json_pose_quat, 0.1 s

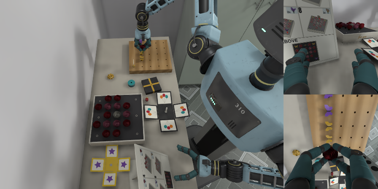R 180 -578 914, -1 0 -100, -94 34 1, 4, tips 19 -9 129, 19 12 130, -19 6 128, -19 -13 130. L 274 63 816, 80 -54 -26, -56 -83 0, 112, tips 19 66 131, 19 -66 131, -19 -66 131, -19 66 131. Base. Camera 483 142 1642, -20 -49 -85, -92 39 -1
{"right": {"position": [0.180, -0.578, 0.914], "rotation": [0.002, 0.576, -0.818, -0.003], "gripper": 0.004, "thumb": [0.019, -0.009, 0.129], "index": [0.019, 0.012, 0.130], "middle": [-0.019, 0.006, 0.128], "ring": [-0.019, -0.013, 0.130]}, "left": {"position": [0.274, 0.063, 0.816], "rotation": [0.178, 0.759, -0.233, 0.581], "gripper": 0.112, "thumb": [0.019, 0.066, 0.131], "index": [0.019, -0.066, 0.131], "middle": [-0.019, -0.066, 0.131], "ring": [-0.019, 0.066, 0.131]}, "base": [0.000, 0.000, 0.000]}

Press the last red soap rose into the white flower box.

{"right": {"position": [0.230, -0.539, 0.914], "rotation": [-0.002, 0.576, -0.818, -0.003], "gripper": 0.000, "thumb": [0.019, -0.007, 0.128], "index": [0.019, 0.002, 0.126], "middle": [-0.019, 0.002, 0.126], "ring": [-0.019, -0.002, 0.126]}, "left": {"rotation": [0.179, 0.759, -0.233, 0.581]}}
